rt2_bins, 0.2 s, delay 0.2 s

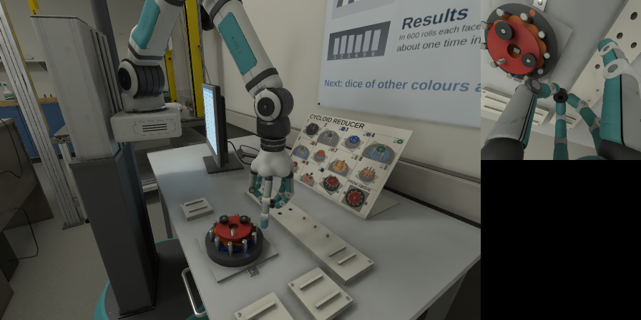R 370 -380 120, 1 0 -100, 96 -27 0, 18, tips 0 -17 146, 89 -29 145, 10 14 146, -10 14 146, -90 -29 145. Base. Camera 162 -835 436, 25 90 -37, 96 -28 -3

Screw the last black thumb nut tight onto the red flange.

0 112 124 128 129 128 200 249 128 128 128 128 128 128 128 128 128 128 128 128 128 128 128 128 128 128
